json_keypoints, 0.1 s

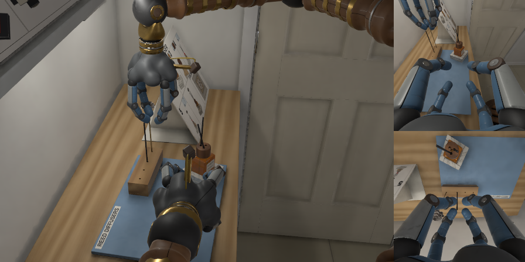R 693 -272 221, 0 1 -100, 56 83 1, 24, tips 0 -22 179, 22 0 179, 0 22 179, -22 0 179. L 503 -59 186, 21 -89 -41, -62 -44 65, 60, tips 0 40 179, 40 0 179, 0 -40 179, -40 0 179. Camera 269 619 787, 27 -80 -53, -94 -33 2
{"right": {"points": [693.1, -273.4, 340.5, 680.5, -290.3, 220.4, 705.1, -253.8, 220.7], "thumb": [0.0, -21.9, 178.6], "index": [22.1, 0.3, 178.7], "middle": [0.0, 21.8, 178.9], "ring": [-21.8, -0.3, 178.6]}, "left": {"points": [478.3, 47.6, 235.0, 478.0, -76.8, 211.9, 528.1, -41.3, 160.0], "thumb": [0.0, 39.7, 178.7], "index": [39.6, 0.1, 178.6], "middle": [-0.3, -40.3, 179.1], "ring": [-39.7, 0.0, 179.1]}}

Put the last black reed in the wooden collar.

{"right": {"points": [706.1, -264.9, 332.5, 694.9, -287.2, 213.1, 719.0, -250.1, 212.1], "thumb": [0.0, -22.0, 178.6], "index": [22.1, 0.3, 178.9], "middle": [0.0, 22.5, 179.0], "ring": [-22.4, -0.3, 178.6]}, "left": {"points": [478.3, 47.4, 234.8, 478.1, -77.0, 211.6, 528.0, -41.5, 159.8], "index": [39.4, 0.0, 178.6], "middle": [-0.5, -40.0, 179.1], "ring": [-39.6, 0.0, 179.2]}}
